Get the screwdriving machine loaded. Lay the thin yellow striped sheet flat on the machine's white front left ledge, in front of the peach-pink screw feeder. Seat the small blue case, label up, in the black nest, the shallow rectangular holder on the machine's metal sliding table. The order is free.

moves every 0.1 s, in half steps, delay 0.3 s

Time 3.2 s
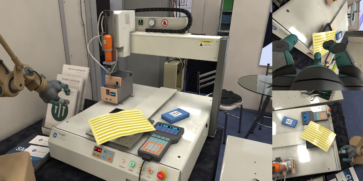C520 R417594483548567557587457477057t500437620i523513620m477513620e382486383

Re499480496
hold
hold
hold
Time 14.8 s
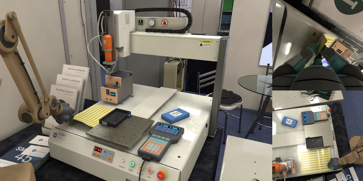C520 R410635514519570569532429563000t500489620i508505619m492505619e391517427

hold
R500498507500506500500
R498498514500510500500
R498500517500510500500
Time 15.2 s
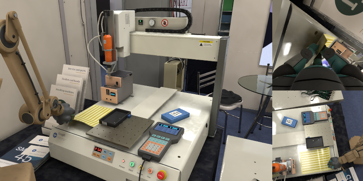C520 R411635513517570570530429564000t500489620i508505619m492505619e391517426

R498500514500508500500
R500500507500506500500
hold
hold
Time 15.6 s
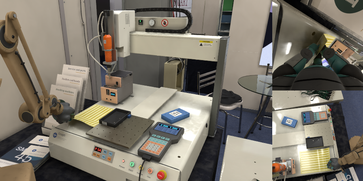C520 R411635516521570569534429562000t500489620i508505619m492505619e390517427

R499498498t500505497i501501501m499501501
Rt500496499i504502502m496502502
R498498497t500493499i508504504m492504504
Rt500486497i510506502m490506502
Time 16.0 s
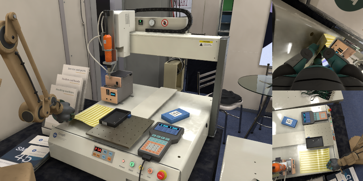C520 R411635517523570568535429561000t500489620i508505619m492505619e390518428

R499498496t500483495i515509499m485509499
Rt500480495i516509498m485508498
R500498497t500482495i514508498m486508498
R498496494t500491502i512507500m488507500
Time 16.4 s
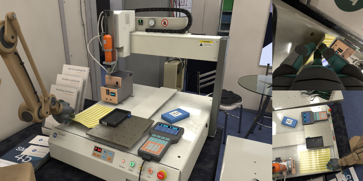C520 R410635516523570568535429561010t500483619i512507622m487507622e390517427

R491490482t500495504i511506500m489506500
R487482467t500495504i511506500m489506500
R489466456t500493502i511506500m489507500
R500450454t500490501i511507500m488507500
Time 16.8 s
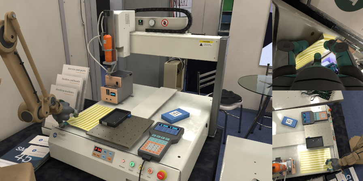C520 R410634516523570568535429561045t500462615i526515619m474515619e389517427

R533436467502506503500t500489501i512507500m488507500
R568428483505512506500t500488501i512507500m488507500
R596438497507520510500t500488500i512507500m489507500
R611454503510526510500t500488500i511507500m489507500
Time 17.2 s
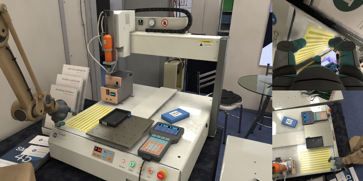C520 R408627507523570568535429561066t500456619i537522620m463522620e388510417

R617464509513528510500t500488500i511506500m489507500
R621468511513530510500t500490500i509505500m490506500
R621470511513532513500t500493500
R621474511513532513500
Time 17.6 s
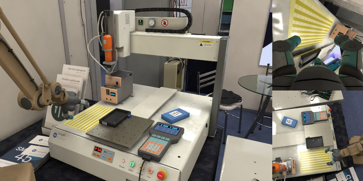C520 R427615506527568568548429552095t500442620i550529620m450529620e391505405

R621482513513532513500
R622486515511532512500
R623492517513534513500
R625496515514534512500
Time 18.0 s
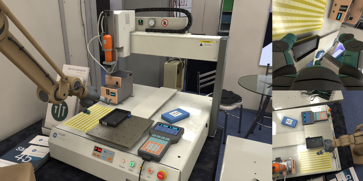C520 R455608508537565566566431531115t500432620i558534620m441534620e400506405

R623502517514534512500
R622506518513534513500
R623508519513534513500
R623508519513534513500
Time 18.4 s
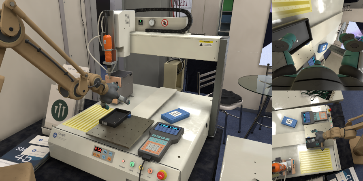C520 R478606511545564563576436511116t500432620i558534620m441534620e407510409

R623508517513536513500
R622510518513536513500
R620510519513534513500
R617512519514532512500
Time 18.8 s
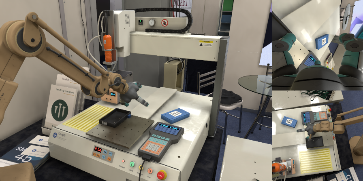C520 R504608514553564556582444486116t500432620i559534620m441534620e418519416

R610516519513528510500
R600522519509524508500
R584532521506518505500
R567540525505512504500
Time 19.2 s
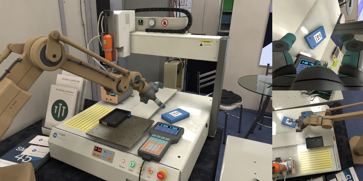C520 R530610518559565548581455461116t500432620i559534620m441534620e430532422

R547540522
R528534517
R514520509
hold
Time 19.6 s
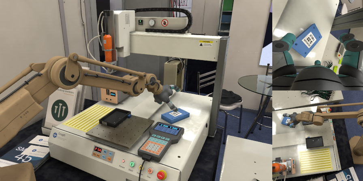C520 R550617523562566543577462448116t500432620i559534620m441534620e441553429

hold
hold
R498500501
hold
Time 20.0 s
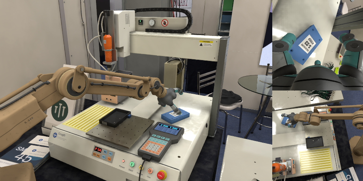C520 R553621525562566543576462448116t500432620i559534620m441534620e443557430

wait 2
R506514505
R514530512
R521540517
R519544515
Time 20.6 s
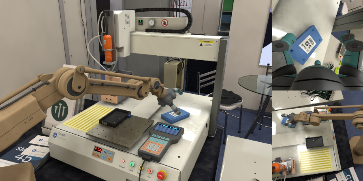C520 R553621525562566543576462448116t500432620i559534620m441534620e443557430

R512538509
R505530504
R501514502
R500504500
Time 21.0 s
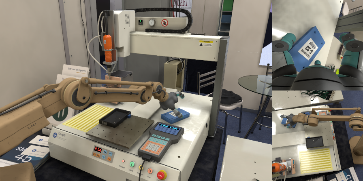C520 R557630529562566543576462448116t500432620i559534620m441534620e446572433

hold
hold
hold
hold
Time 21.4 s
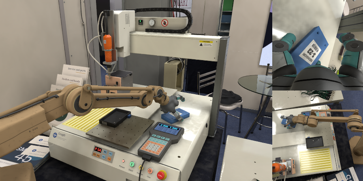C520 R557633529562566543576462448116t500432620i559534620m441534620e446574433

hold
R502496499
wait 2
R499500498
hold
Rt500503500i498499500m502499500
Rt500506500i495497500m505497500
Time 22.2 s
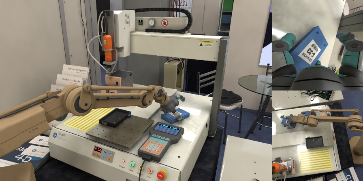C520 R557633529562566543576462448116t500432620i559534620m441534620e446575433

Rt500509500i492495500m508495500
Rt500511500i490494500m510494500
Rt500511500i490494500m510494500
Rt500511500i490494500m498501500
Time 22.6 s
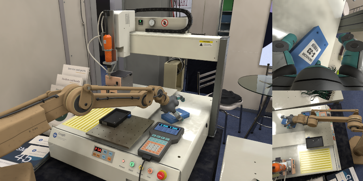C520 R557633529562566543576462448107t500436620i555532620m444532620e446574433

Rt500498500i490494500
Rt500504500i496498500m507496500
Rt500511498i486492496m523487496
Rt500523494i478487490m533481491
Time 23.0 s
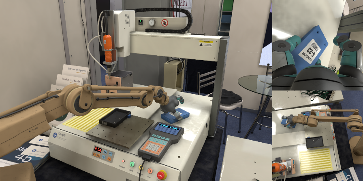C520 R557633529562566543576462448092t500445620i544526620m446531620e446574433

Rt500525493i476486489m532481490
R499500498t500529492i481489490m534480488
R499502498i491495496
R500502500t500527492i497499500
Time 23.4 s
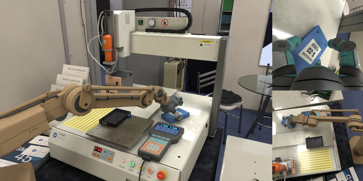C520 R557633529562566543576462448078t500445619i530517616m450529619e446574433

R500502500i501501503
hold
hold
Ri499500500
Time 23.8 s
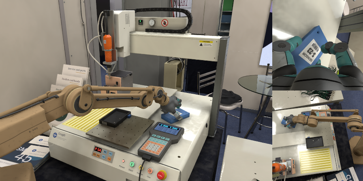C520 R557633529562566543576462448068t500446619i518510610m449529619e446575433

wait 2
R497482500
R494460499
R478436494500498500500
R460420490500496500500
R435420484500492500500
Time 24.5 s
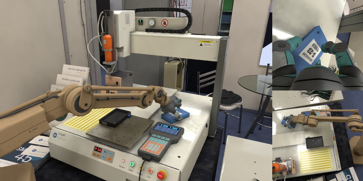C520 R557632529562566543576463448068t500446619i518511612m449529619e446574433

R417434480500488500500
R403458476500484500500
R395478475500482500500
R389490474500480500500
